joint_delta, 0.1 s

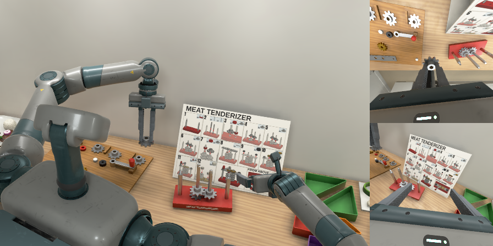R joints 98 77 -102 128 -112 31 -156, 608 -273 228, 65 53 -55, 63 -78 0, 128. L joints 95 34 -86 86 -66 101 -99, 594 165 222, -31 -14 -94, 42 -91 0, 25. Torso joints 730. Base. Camera -460 -565 1169, 73 39 -57, 49 -87 2

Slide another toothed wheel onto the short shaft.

R500500500500500499500500 L518429500462517492530475 B500500500
